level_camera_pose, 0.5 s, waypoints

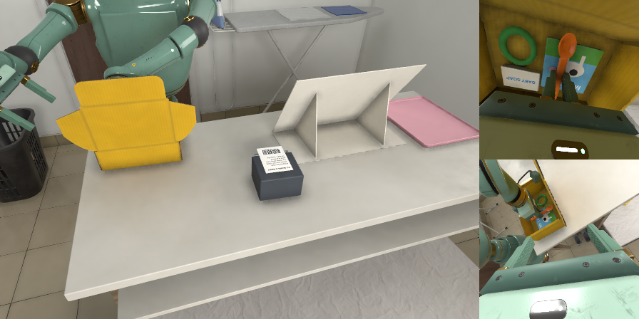R -523 399 714, 66 75 8, -5 16 -99, 104. L -346 583 832, 0 100 0, -98 0 -19, 13. Base. Camera 1400, 0 62 79, 100 1 0
R369600428566575508495516401104 L414646458500600500402500481013 B500500500

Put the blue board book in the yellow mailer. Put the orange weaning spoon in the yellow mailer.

R371599426571570507501509400104 L414648458500600500402500481008
